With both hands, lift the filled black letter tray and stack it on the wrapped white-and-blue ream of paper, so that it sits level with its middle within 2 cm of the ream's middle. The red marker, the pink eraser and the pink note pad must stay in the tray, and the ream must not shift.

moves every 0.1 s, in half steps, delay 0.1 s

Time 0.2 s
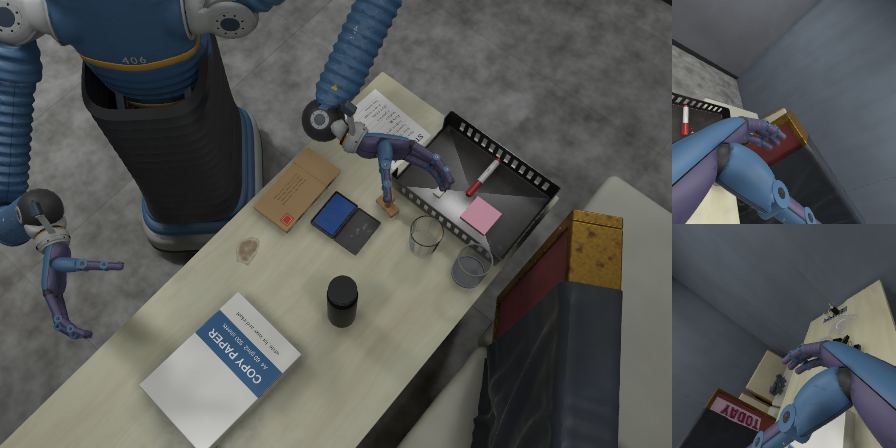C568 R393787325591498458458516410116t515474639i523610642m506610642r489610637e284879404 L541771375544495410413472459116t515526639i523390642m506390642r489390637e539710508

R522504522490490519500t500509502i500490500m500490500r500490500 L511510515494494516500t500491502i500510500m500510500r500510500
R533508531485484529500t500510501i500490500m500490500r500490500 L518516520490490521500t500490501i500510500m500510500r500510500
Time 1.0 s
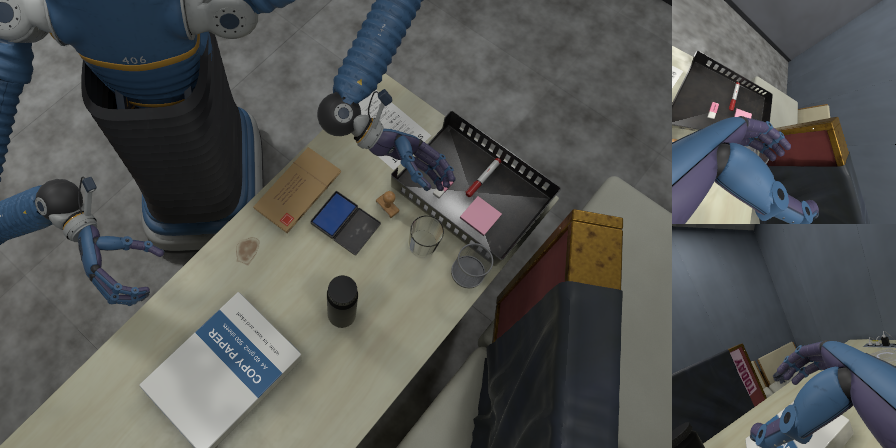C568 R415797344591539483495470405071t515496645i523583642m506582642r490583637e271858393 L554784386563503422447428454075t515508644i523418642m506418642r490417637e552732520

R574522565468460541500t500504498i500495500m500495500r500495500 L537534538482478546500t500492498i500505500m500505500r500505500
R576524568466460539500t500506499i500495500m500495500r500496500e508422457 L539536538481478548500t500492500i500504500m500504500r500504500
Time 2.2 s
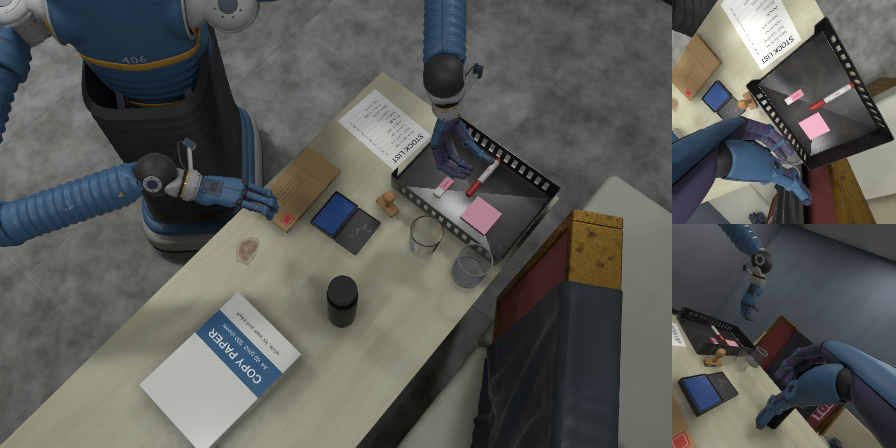C568 R465819390551586495585449489051t515509644i523575642m506575642r490576637e299807368 L583813412566553447562421498051t515492644i523425642m506426642r490424637e550749556

R581530576464456515500e606414486 L548538543479478550500
R581532576465456513500e609418492 L548538543479478548500
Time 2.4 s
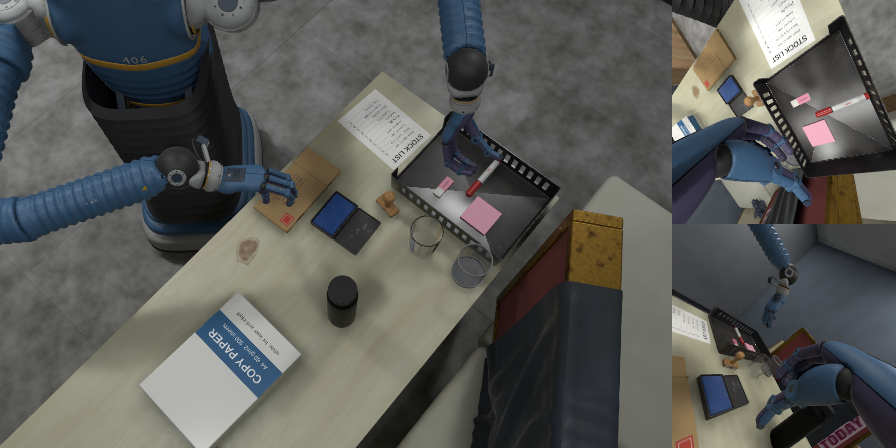C568 R471822396548587493588452505051t515509644i523575642m506575642r490576637e304802367 L587817415562559448572431507052t515492644i523425642m506426642r490424637e550751559

R579530576463458509500e614422501 L550538543480478546500
R579534576465458507500e616434507 L550542543482478546500
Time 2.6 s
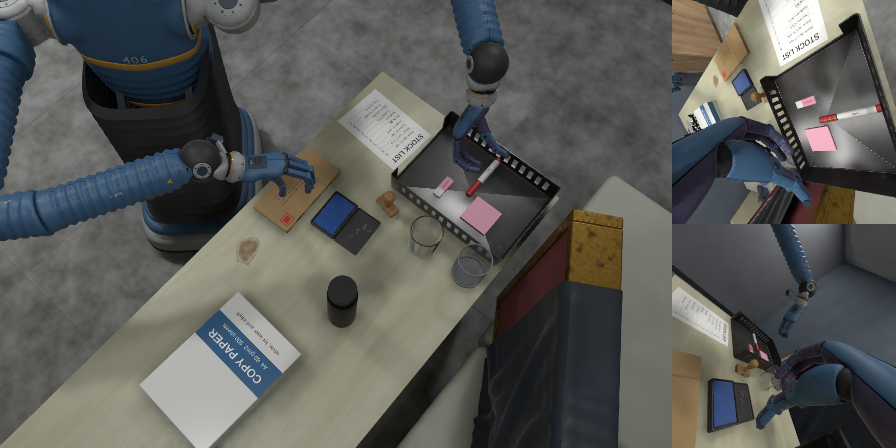C568 R480826403546588488587458526051t515509644i523575642m506575642r490576637e315793366 L592822420555566448582446518052t515492644i523425642m506426642r490424637e549755564

R579532574467458505500e621448516 L550538541482480544500
R577534574468460503500e615494517 L550540541482480542500
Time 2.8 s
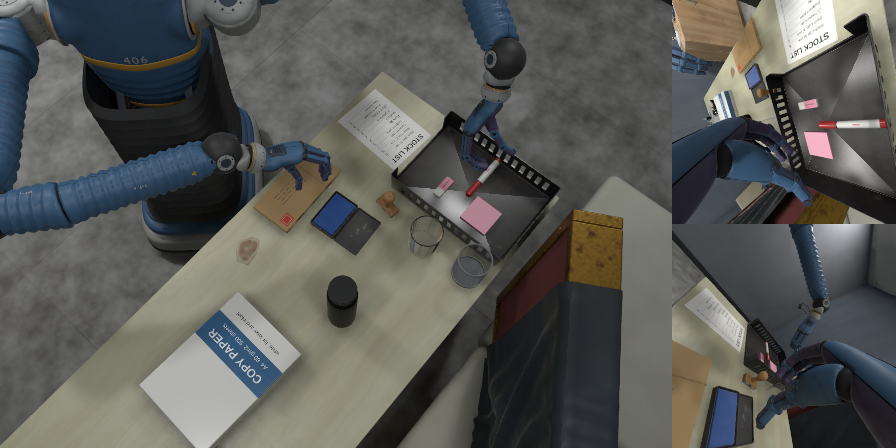C568 R491831413546587483581466548051t515509644i523575642m506575642r490576637e332783368 L598828425545572447589467531052t515492644i523425642m506426642r490424637e549764569

R577536574470462499500e611542519 L552542541482480540500
R578538572472464497500e608568522 L553544539484482541500
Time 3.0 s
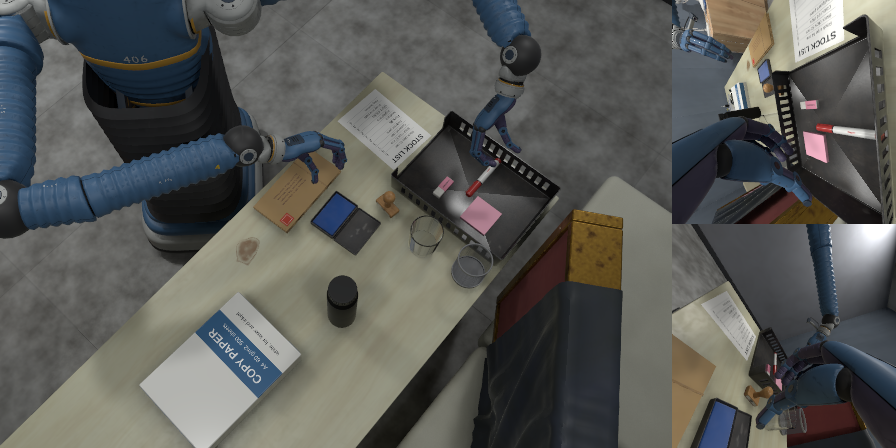C568 R499835421548585480573473562051t515509644i523575642m506575642r490576637e344787370 L604833429538575445590483539052t515492644i523425642m506426642r490424637e549770571

R576532564476468494500e596578525 L551538537484482537500
R569532557481472492500e586562528 L549536535487484533500e510576501
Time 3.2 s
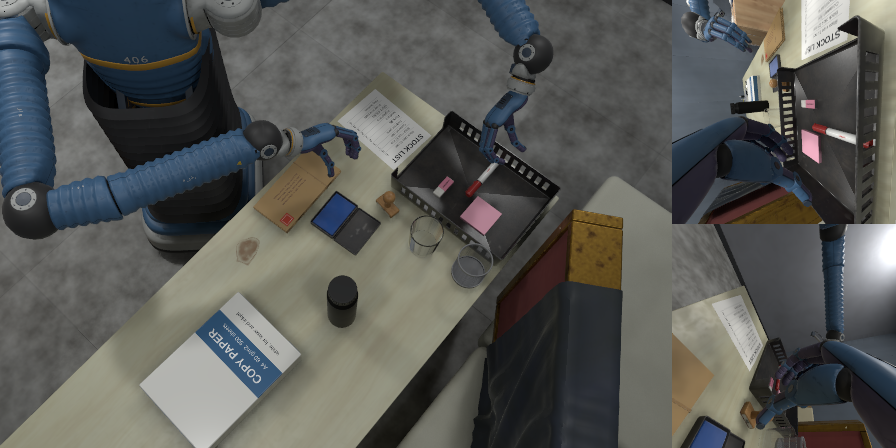C568 R508839427552582479564478573051t515509644i523575642m506575642r490576637e353794372 L609838433530576443589499546052t515492644i523425642m506426642r490424637e549776572

R558528546485478493500 L542530528490488525500e510590499
R549522535489484491500e558538524 L534524519490490521500e511580493
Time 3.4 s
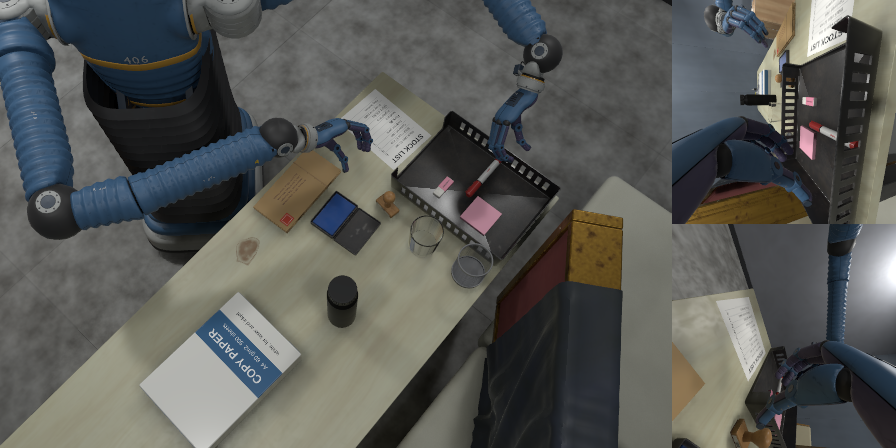C568 R515842432556580479557481580051t515509644i523575642m506575642r490576637e361798375 L614842436525577441586510550052t515492644i523425642m506426642r490424637e550785573

R536518524495490493500e542556520 L527518515494492516500e509560489
R523512514497494494500e531558517 L519512508497494510500e507544487
